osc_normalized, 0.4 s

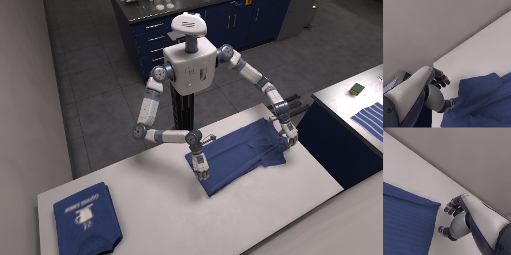R 610 -221 119, 7 -1 -100, 98 -16 7, 39, tips 15 20 125, 21 74 125, 4 74 125, -12 75 122, -28 76 109. L 669 303 127, 8 1 -100, -99 -13 -8, 39, tips 15 -20 125, 21 -74 125, 4 -74 125, -13 -74 122, -28 -77 109. Base. Camera 996 -490 1183, -52 27 -81, 46 89 0

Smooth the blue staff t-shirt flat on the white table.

[0.290, 0.095, -0.103, 0.005, 0.051, 0.121, 0.21, 0.000, 0.000, 0.000, 0.000, 0.000, 0.000, 0.000, 0.000, 0.000, 0.000, 0.000, 0.000, 0.000, 0.000, 0.000, 0.217, -0.082, -0.160, 0.002, 0.065, -0.283, 0.20, 0.000, 0.000, 0.000, 0.000, 0.000, 0.000, 0.000, 0.000, 0.000, 0.000, 0.000, 0.000, 0.000, 0.000, 0.000, 0.000, 0.000, 0.000]
